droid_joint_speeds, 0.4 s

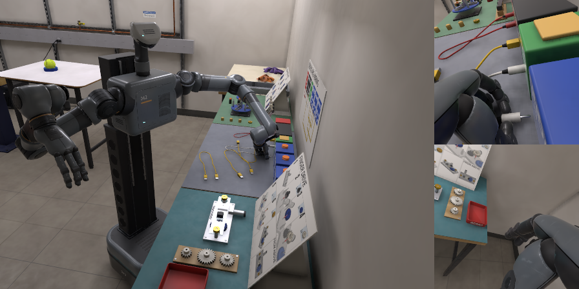R joints -19 64 60 123 83 -99 7, 369 -526 315, 0 0 -100, 100 0 0, 96, tips 17 -13 122, 29 106 123, 6 107 125, -18 107 121. L joints 54 75 -73 89 -119 95 -5, 491 436 -1, 31 21 -93, 72 -69 9, 2, tips 18 -33 107, 25 -58 109, 6 -44 75, -13 -40 67. Torso joints 617. Base. Camera 1128 -827 789, -54 70 -46, 78 63 4

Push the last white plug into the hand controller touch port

[0.00, -0.01, 0.01, 0.00, 0.00, -0.01, -0.01, 0.00, 0.000, 0.000, 0.000, 0.000, 0.000, 0.000, 0.000, 0.000, 0.000, 0.000, 0.000, 0.000, 0.03, 0.16, 0.04, 0.20, 0.06, 0.08, 0.02, 1.00, 0.006, -0.040, -0.018, -0.002, 0.033, -0.022, 0.000, 0.000, -0.010, 0.000, 0.000, -0.008, 0.000, 0.000, 0.000, 0.000]
